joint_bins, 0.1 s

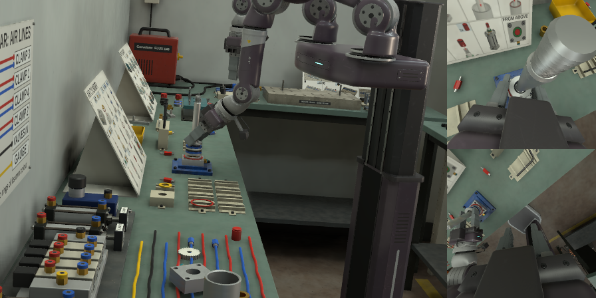R joints 21 9 32 129 0 10 20, 281 -274 272, 0 0 -100, -66 -75 0, 40. L joints -40 61 37 80 0 -41 0, 440 -124 95, 53 -44 -73, -64 -77 0, 47. Torso joints 932. Base. Camera 929 1860 543, -27 -93 -22, -96 26 9

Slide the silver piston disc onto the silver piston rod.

128 128 128 128 128 128 128 107 129 129 128 128 127 127 129 167 128 128 128 128
